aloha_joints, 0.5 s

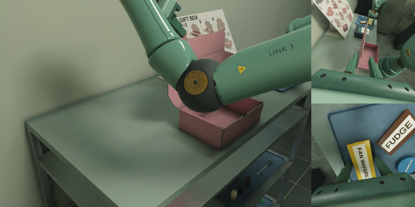R joints 90 60 -122 75 115 -63 -58, 464 -471 840, 0 0 -100, 100 -3 0, 67. L joints 59 28 -13 82 143 -140 2, 529 200 1132, -2 -76 -65, -100 0 3, 33. Torso joints 369. Base. Camera 42 743 1290, 64 -62 -45, -70 -72 1
[1.022, 0.485, -0.228, 1.423, 2.494, -2.446, 0.035, 0.30, 1.573, 1.047, -2.137, 1.317, 2.002, -1.091, -1.009, 0.61, 0.369, 0.000, 0.000, 0.000]

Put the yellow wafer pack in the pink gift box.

[1.022, 0.485, -0.228, 1.423, 2.494, -2.447, 0.035, 0.30, 1.573, 1.048, -2.138, 1.322, 1.994, -1.088, -1.002, 0.51, 0.369, 0.000, 0.000, 0.000]
